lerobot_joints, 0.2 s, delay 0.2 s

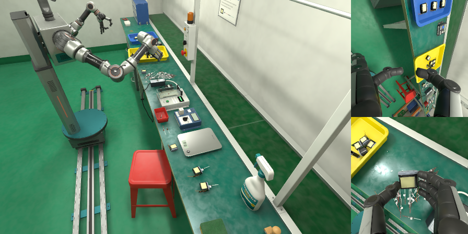R joints 45 47 -18 88 -121 86 -96, 674 -382 913, 52 18 -84, 34 -94 0, 35, tips 0 -27 144, 23 25 146, 0 26 146, -23 25 146. L joints 35 51 -2 105 -108 98 -15, 566 360 971, 46 -35 -82, 66 -49 57, 24, tips 0 22 129, 23 -98 134, 0 -20 130, -23 -102 130. Torso joints 605. Base. Camera -75 -1737 1639, 42 61 -67, 82 -57 0
{"right_j1.pos": 44.7, "right_j2.pos": 47.2, "right_j3.pos": -18.5, "right_j4.pos": 88.2, "right_j5.pos": -121.0, "right_j6.pos": 86.2, "right_j7.pos": -96.3, "right_grip.pos": 28, "right_thumb_x.pos": 0.0, "right_thumb_y.pos": -27.2, "right_thumb_z.pos": 144.5, "right_index_x.pos": 23.0, "right_index_y.pos": 25.2, "right_index_z.pos": 146.0, "right_middle_x.pos": 0.0, "right_middle_y.pos": 25.6, "right_middle_z.pos": 146.0, "right_ring_x.pos": -23.0, "right_ring_y.pos": 25.2, "right_ring_z.pos": 146.0, "left_j1.pos": 34.9, "left_j2.pos": 50.5, "left_j3.pos": -2.3, "left_j4.pos": 104.8, "left_j5.pos": -107.8, "left_j6.pos": 97.8, "left_j7.pos": -14.6, "left_grip.pos": 19, "left_thumb_x.pos": 0.0, "left_thumb_y.pos": 21.8, "left_thumb_z.pos": 129.1, "left_index_x.pos": 23.0, "left_index_y.pos": -97.6, "left_index_z.pos": 133.6, "left_middle_x.pos": 0.0, "left_middle_y.pos": -19.9, "left_middle_z.pos": 130.5, "left_ring_x.pos": -23.0, "left_ring_y.pos": -101.7, "left_ring_z.pos": 130.1, "t1.pos": 605.5, "forward.pos": 0.0, "left.pos": 0.0, "turn_left.pos": 0.0}

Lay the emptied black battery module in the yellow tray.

{"right_j1.pos": 44.7, "right_j2.pos": 47.2, "right_j3.pos": -18.4, "right_j4.pos": 88.1, "right_j5.pos": -121.0, "right_j6.pos": 86.1, "right_j7.pos": -96.4, "right_grip.pos": 16, "right_thumb_x.pos": 0.0, "right_thumb_y.pos": 2.6, "right_thumb_z.pos": 133.0, "right_index_x.pos": 23.0, "right_index_y.pos": 7.6, "right_index_z.pos": 140.2, "right_middle_x.pos": 0.0, "right_middle_y.pos": 5.4, "right_middle_z.pos": 139.1, "right_ring_x.pos": -23.0, "right_ring_y.pos": 8.6, "right_ring_z.pos": 141.0, "left_j1.pos": 35.0, "left_j2.pos": 50.5, "left_j3.pos": -2.4, "left_j4.pos": 104.8, "left_j5.pos": -107.8, "left_j6.pos": 97.9, "left_j7.pos": -14.6, "left_grip.pos": 19, "left_thumb_x.pos": 0.0, "left_thumb_y.pos": 21.5, "left_thumb_z.pos": 130.0, "left_index_x.pos": 23.0, "left_index_y.pos": -102.1, "left_index_z.pos": 128.8, "left_middle_x.pos": 0.0, "left_middle_y.pos": -19.3, "left_middle_z.pos": 130.5, "left_ring_x.pos": -23.0, "left_ring_y.pos": -102.6, "left_ring_z.pos": 129.9, "t1.pos": 605.5, "forward.pos": 31.4, "left.pos": 103.4, "turn_left.pos": 1.9}
